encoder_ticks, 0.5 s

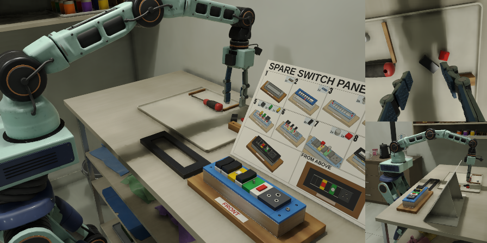R joints 0 67 -6 39 5 80 -12, 694 -30 81, -9 -1 -100, 13 -99 0, 58. Torso joints 380. Base. Camera -73 -866 545, 49 76 -44, 82 -56 -6
2052,2813,1982,2490,2100,2953,1915,58,380,0,0,2048

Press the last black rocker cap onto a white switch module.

2015,2744,1881,2640,2216,2840,2338,58,380,0,0,2048
